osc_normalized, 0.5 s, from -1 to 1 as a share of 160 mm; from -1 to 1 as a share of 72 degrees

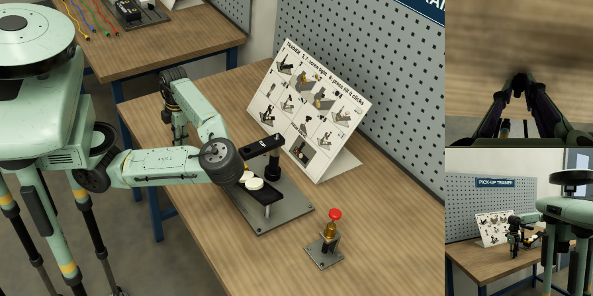R 443 227 32, 0 1 -100, 44 -90 -1, 23. Base. Camera 469 -876 1037, 8 72 -69, 99 -10 1

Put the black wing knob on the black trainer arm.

[0.037, -0.020, 0.132, -0.001, 0.001, 0.075, 0.74, 0.000, 0.000, 0.000]
